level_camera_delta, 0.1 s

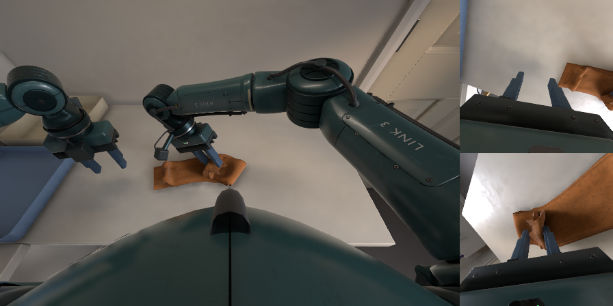R -48 408 288, 48 87 -16, -82 50 28, 28. L -305 363 248, 0 100 0, 97 0 25, 50. Base. Head 0 52. Camera 1250, 0 78 62, 100 0 0

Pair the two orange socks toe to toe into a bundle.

R495497501 B500500500 E501499
